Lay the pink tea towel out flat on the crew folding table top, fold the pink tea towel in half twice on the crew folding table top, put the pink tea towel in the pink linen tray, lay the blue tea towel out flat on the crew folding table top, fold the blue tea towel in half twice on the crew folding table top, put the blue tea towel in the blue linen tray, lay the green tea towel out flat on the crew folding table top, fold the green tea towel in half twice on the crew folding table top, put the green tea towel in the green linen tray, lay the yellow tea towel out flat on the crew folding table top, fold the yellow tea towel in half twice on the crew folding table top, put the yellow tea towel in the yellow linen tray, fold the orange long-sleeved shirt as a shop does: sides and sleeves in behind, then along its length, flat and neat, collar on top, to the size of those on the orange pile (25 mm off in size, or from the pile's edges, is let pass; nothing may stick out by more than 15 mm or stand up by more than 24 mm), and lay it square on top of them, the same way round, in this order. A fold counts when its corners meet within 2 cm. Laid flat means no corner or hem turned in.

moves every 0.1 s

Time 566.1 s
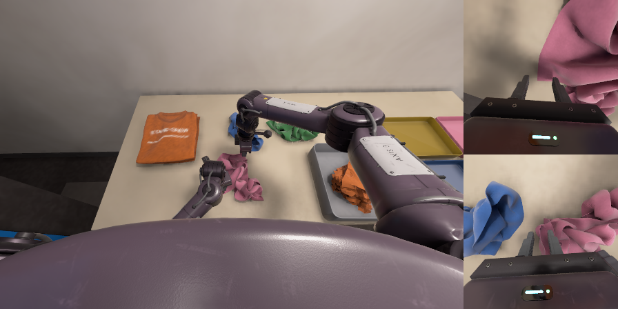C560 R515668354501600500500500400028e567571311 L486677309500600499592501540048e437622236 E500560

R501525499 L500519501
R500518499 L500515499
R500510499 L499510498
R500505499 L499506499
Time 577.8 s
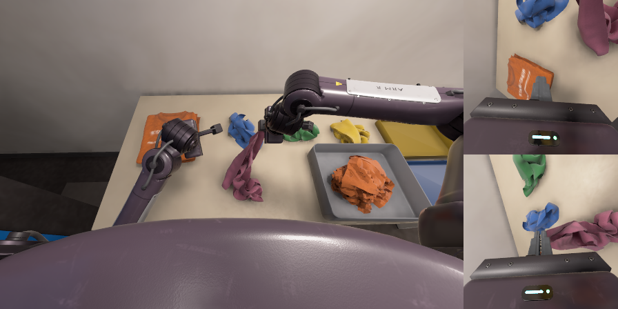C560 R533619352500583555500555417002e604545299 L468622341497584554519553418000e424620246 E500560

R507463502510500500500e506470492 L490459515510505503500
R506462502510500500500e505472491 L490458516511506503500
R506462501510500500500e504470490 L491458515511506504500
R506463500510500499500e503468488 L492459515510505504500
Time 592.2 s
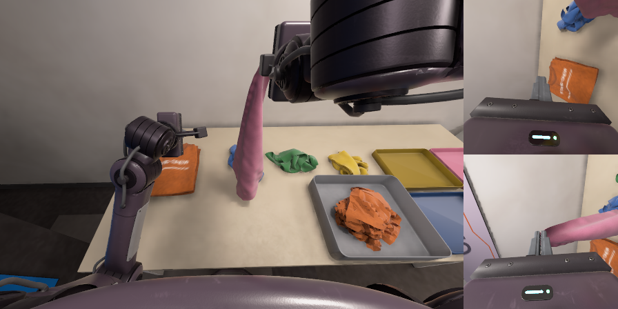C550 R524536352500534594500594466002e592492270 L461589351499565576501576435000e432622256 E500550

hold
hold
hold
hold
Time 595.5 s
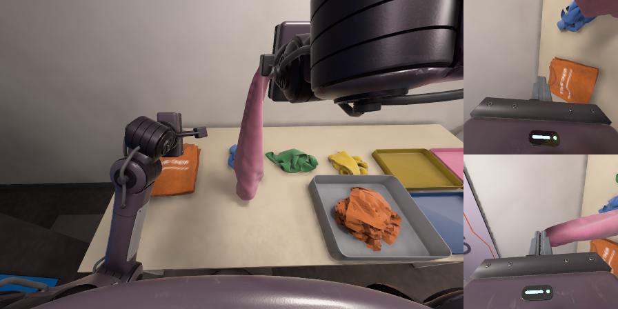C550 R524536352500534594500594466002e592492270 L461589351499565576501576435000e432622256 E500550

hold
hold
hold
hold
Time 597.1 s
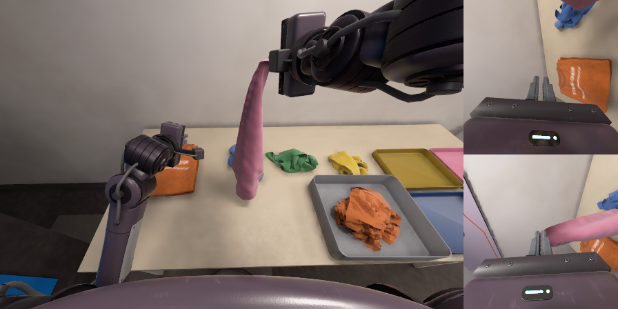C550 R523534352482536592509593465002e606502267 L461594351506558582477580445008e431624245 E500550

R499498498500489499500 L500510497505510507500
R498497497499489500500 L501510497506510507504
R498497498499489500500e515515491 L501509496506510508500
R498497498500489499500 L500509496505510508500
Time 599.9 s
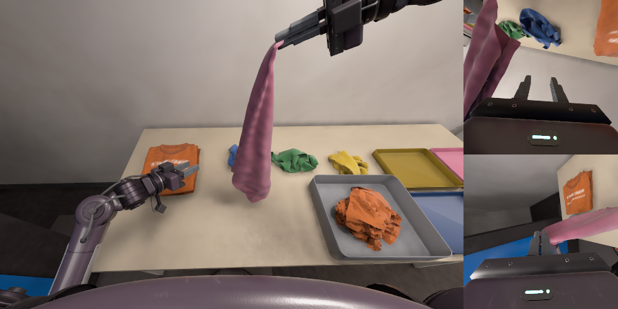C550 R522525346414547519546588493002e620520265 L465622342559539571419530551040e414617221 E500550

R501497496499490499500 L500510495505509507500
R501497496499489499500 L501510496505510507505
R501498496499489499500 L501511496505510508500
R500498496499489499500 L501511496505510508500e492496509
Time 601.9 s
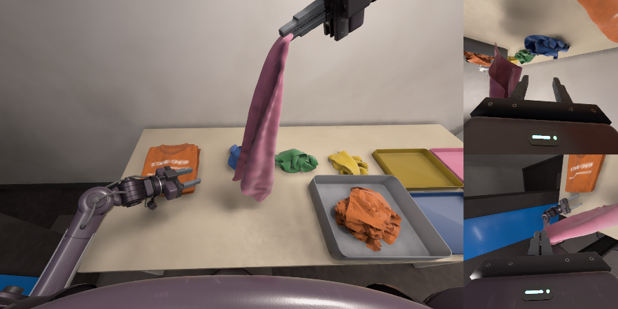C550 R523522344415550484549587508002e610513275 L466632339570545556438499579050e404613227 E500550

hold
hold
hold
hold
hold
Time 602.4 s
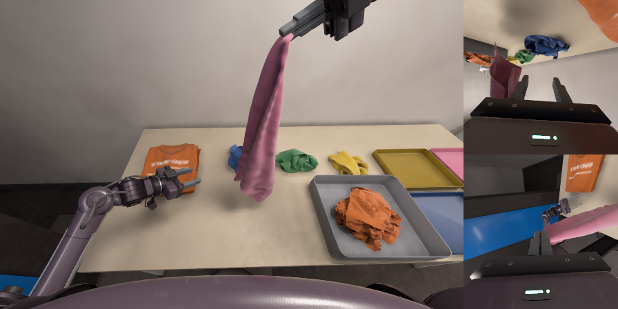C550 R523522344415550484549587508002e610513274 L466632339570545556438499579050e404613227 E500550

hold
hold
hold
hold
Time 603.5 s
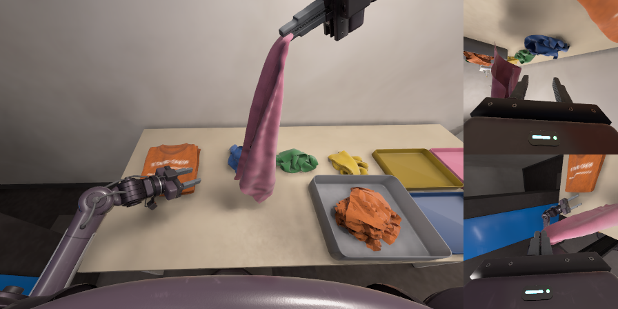C550 R523522344415550484549587508002e610513274 L466632339570545556438499579050e404613227 E500550

hold
hold
hold
hold
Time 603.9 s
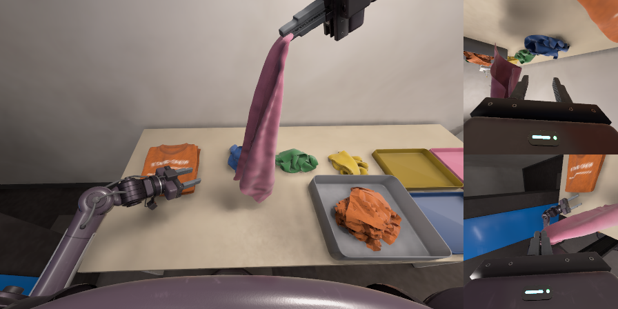C550 R523522344415550484549587508002e610513274 L466632339570545556438499579050e404613227 E500550

L500501499498500499500
L501501499496499498500
L502500499493497495500
L503500498490495493500
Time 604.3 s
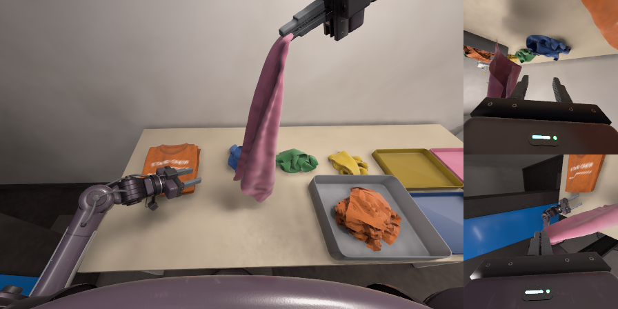C550 R523522344415550484549587508002e610513274 L467632339571545554436509576050e404613228 E500550

L503500497488494492500
L504500497487494491500
L504500498486494491500e506505508
L504500498486494491500
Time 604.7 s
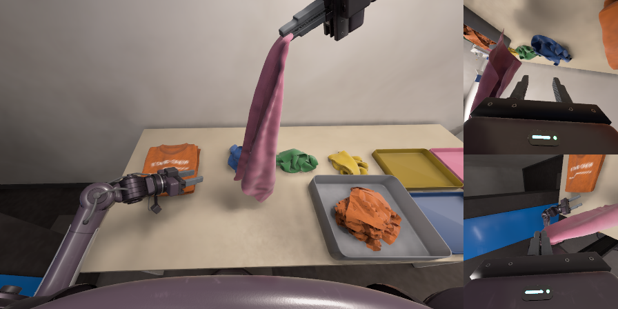C550 R523522344415550484549587508002e610513275 L468631338572547551432533566050e406615230 E500550

L504500498486494491500
L504500498487494491500
L504499498487494491500
L503499498486494491500
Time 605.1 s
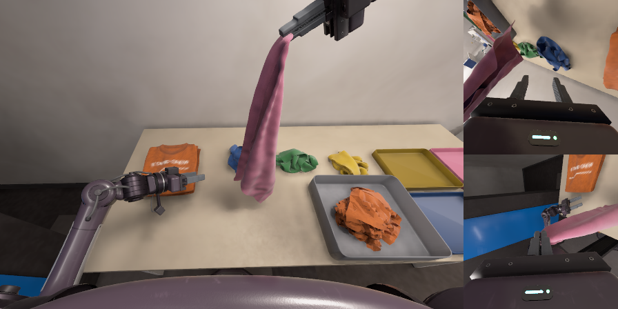C550 R523522344415550484549587508002e610513274 L470631338574547549432552552050e408616232 E500550

L503500498486493491500
L504500498487493491500
L504499498487494491500
L504499498487494491500e507504508
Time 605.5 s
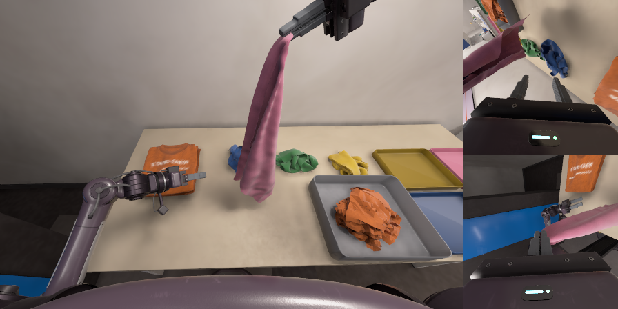C550 R523522344415550484549587508002e610513274 L472630337576546546437572530050e410617234 E500550

L504500498487494491500
L504500498486494491500
L504499497486494491500e498499506
L504499498487494491500e493496505
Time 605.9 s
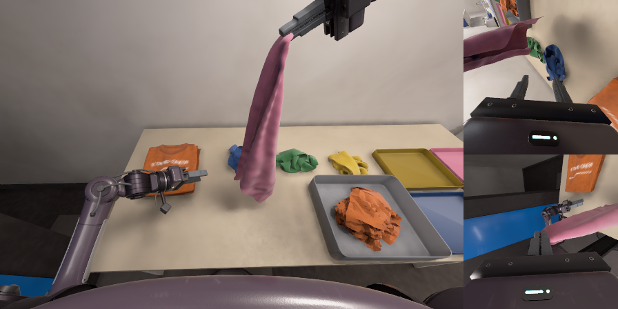C550 R523522344415550484549587508002e610513274 L474630337578545544447584508050e412618235 E500550

L504500498487494491500e495498505
L503500498487494491500e502501505
L504499498486494491500e504502505
L505499498486494491500e498499505
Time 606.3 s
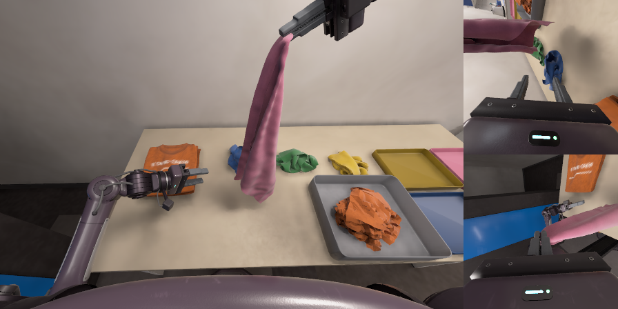C550 R523522344415550484549587508002e610513274 L475629336580543542459590485050e412618236 E500550

L506500498486494492500e493497506
L505500498486494493500e496498507
L505500498485494494500
L507501498485494493500
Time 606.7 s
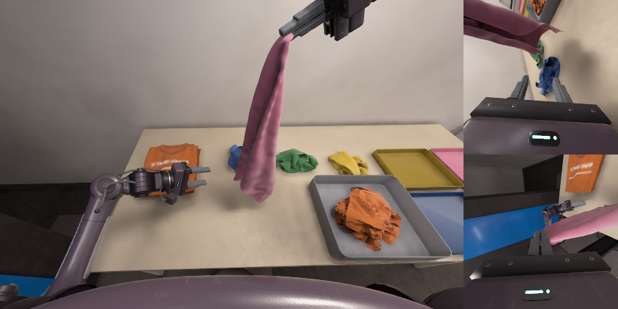C550 R523522344415550484549587508002e610513274 L478629336581544540471588462050e411618237 E500550

L508501499485494493500e499500509
L507501499485495493500e493497510
L506501499485495494500e497498510
L506501499485494494500e503501508
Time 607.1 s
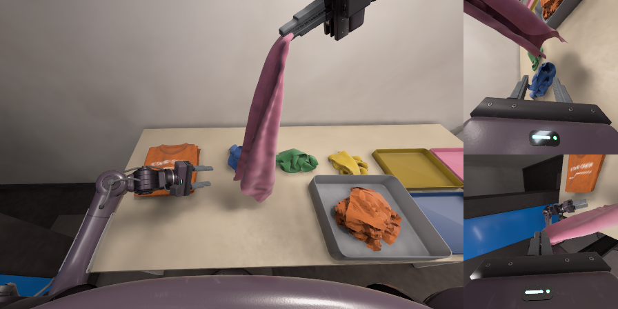C550 R523522344415550484549587508002e610513274 L481629336582544537483580443050e410617240 E500550

L507501498485494493500e505502507
L507501497485494493500e499499507
L507500498486495493500e494496508
L506500499486495493500
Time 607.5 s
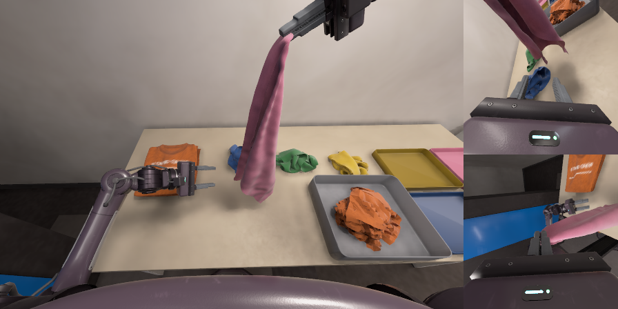C550 R523522344415550484549587508002e610513274 L484629336583543534498564423050e410617242 E500550

L507501499485494494500
L507500499485494494500
L507500499485494493500e500499508
L506501498485494493500e495497507
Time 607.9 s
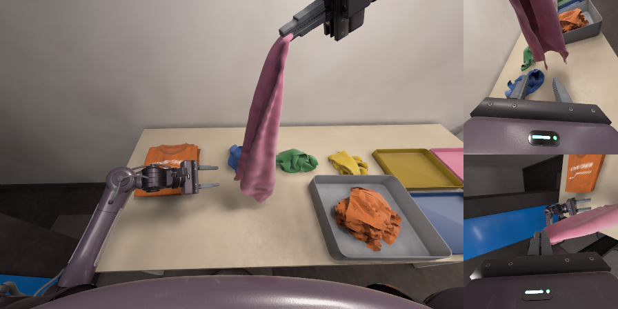C550 R523522344415550484549587508002e610513274 L487629336585543532510547412050e411618244 E500550

L506501498485495493500e498499507
L506501499485495493500
L507500499485494493500
L507500499485494494500
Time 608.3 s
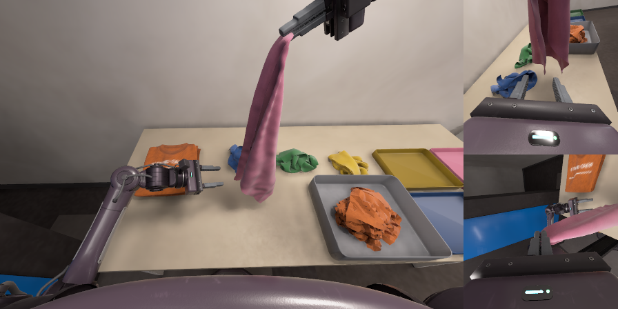C550 R523522344415550484549587508002e610513274 L491629336587540529523520405050e412618245 E500550

L507500498486495494500
L506500498488495494500
L504501499491496496500
L502501499494498497500
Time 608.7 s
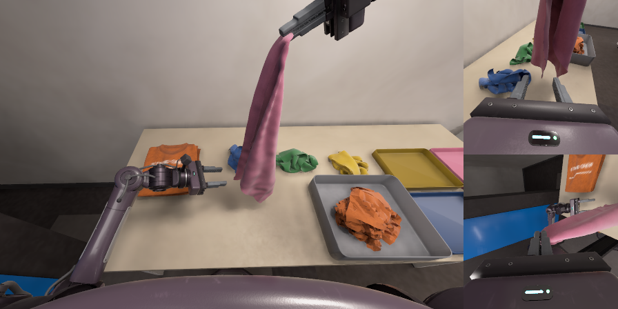C550 R523522344415550484549587508002e610513274 L493629336588539529530503405050e415619246 E500550

hold
hold
L502502499
L505503500500500500503
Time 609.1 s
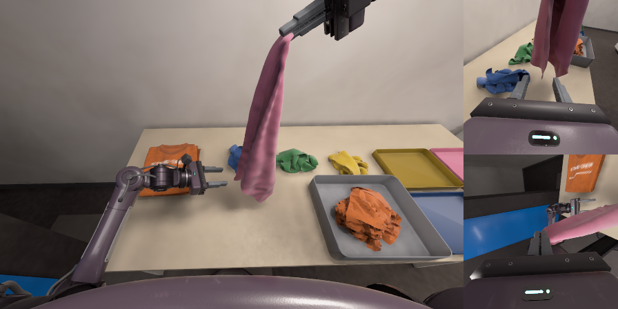C550 R523522344415550484549587508002e610513274 L493629336588538528530501405050e416619246 E500550

L511506501
L516509502500500500496
L519511503
L521510504500499500491
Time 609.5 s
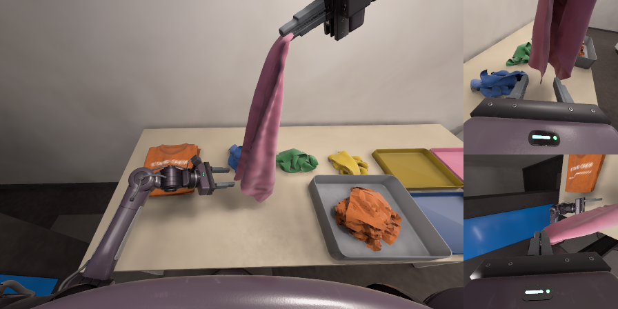C550 R523522344415550484549587508002e610513274 L501633337588538528530501405049e419620248 E500550

L520509503
L517509502
L512507500
L506504499
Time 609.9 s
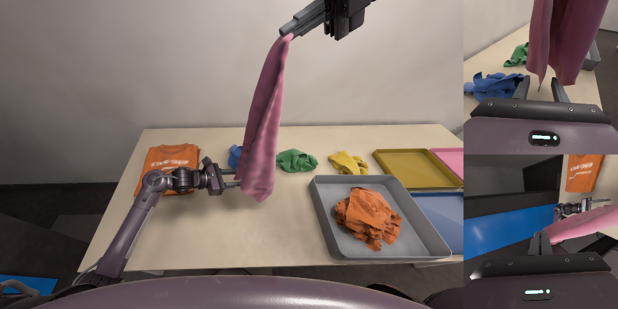C550 R523522344415549484549587508002e610513274 L508636338588538529531501405044e423622249 E500550

L502502499
hold
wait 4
L498501498
hold
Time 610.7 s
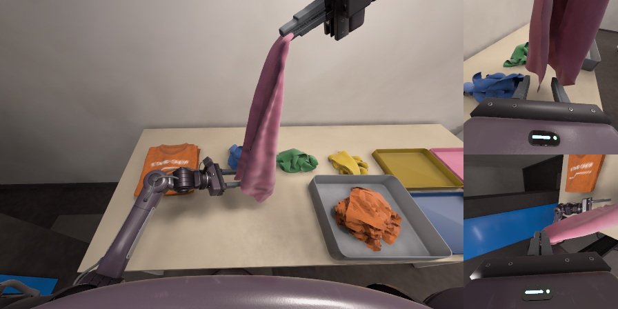C550 R523522344415549484549587508002e610513274 L508636338588539529531501405044e423622249 E500550

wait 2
L500500499501500500485
hold
L499501499500500500500
L499501499
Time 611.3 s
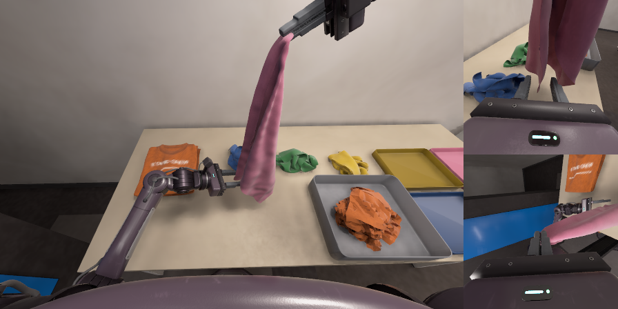C550 R523522344415549484549587508002e610513274 L508636338588538529531501405033e423622248 E500550

hold
hold
L500500499500500500486
hold
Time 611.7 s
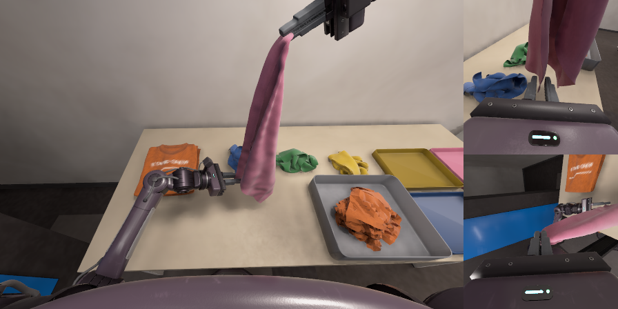C550 R523522344415549484549587508002e610513274 L508636338588539529531501405015e423622249 E500550

hold
L499501499
L499501499500500500485
hold
hold
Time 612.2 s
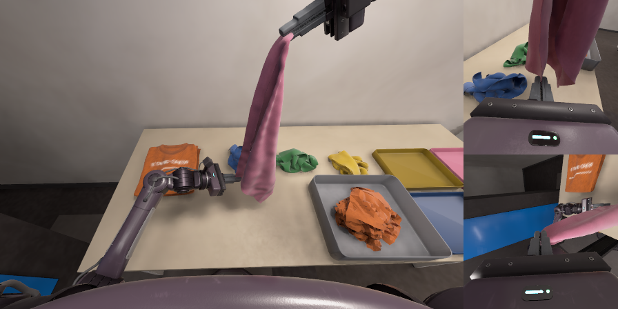C550 R523522344415549484549587508002e610513274 L508636338588539529531501405002e423622249 E500550

hold
hold
hold
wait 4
R500502499502499499500 L497499499501500501500
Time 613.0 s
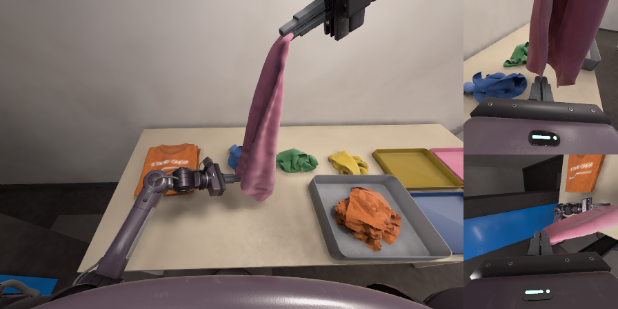C550 R523522344415549484549587508002e610513274 L508636338588539529531501405002e423622249 E500550

R502503500504498499500 L494497500
R506505501506497498500 L488495502502500503500e497498506
R509507502509496497500 L483492504503500505500
R510508503511495496500 L481491505503500506500
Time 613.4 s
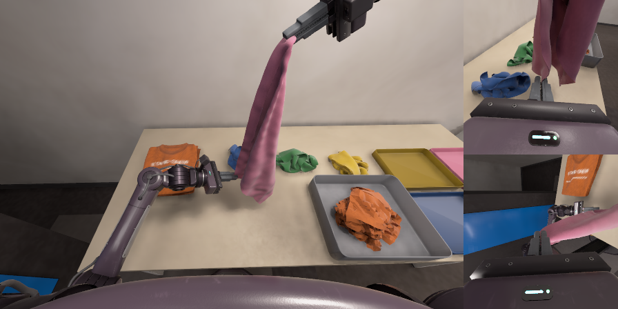C550 R526524345417553485551584518002e609510273 L504634339586542530531505405002e421621249 E500550

R510509504511494496500 L480491505503500506500
R510509504511494496500 L479491506504500506500
R510509504512494496500 L479492505503500506500
R511509503512494496500 L480490505503500506500
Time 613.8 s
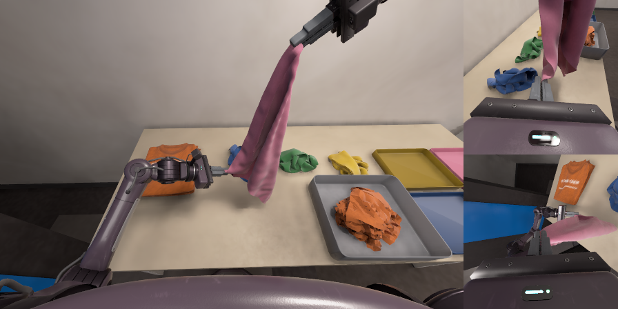C550 R531527347421560488553577537002e607505271 L495630342581548532530512405002e416618252 E500550

R511509503512494496500 L480489504504500506500e483489510
R511509503511494496500 L480490504504500506500e478486510
R511510503511494496500 L480491504504500506500e479486511
R511510504511495496500 L479491505503500506500e480485511
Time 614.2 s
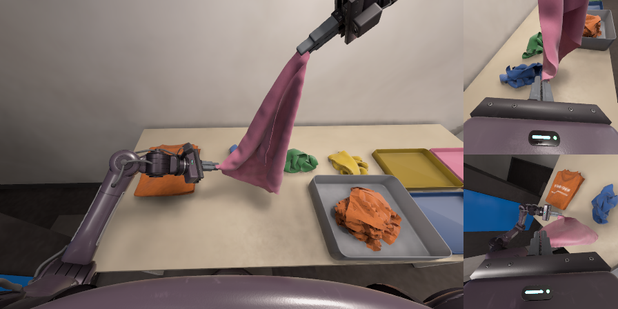C550 R536531349426566492553566554002e605502268 L486625344577554535529520406002e407613255 E500550

R512510504512495496500 L480490506503500506500e479482511
R512509504512494496500e496496501 L480490506504500507500e481483510
R512509503511494496500e496499503 L480490505504500507500e481483509
R512509504511494496500 L479490505503499506500e479480509
